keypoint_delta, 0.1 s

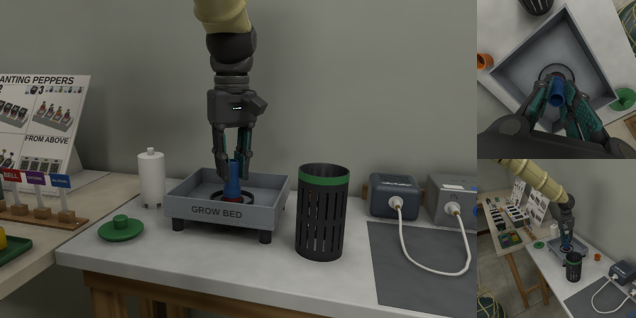R -12 196 637, 0 100 0, -94 0 -35, 23. Camera 1099, 0 27 96, 100 0 0

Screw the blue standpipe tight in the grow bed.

R498500500514501507487501494
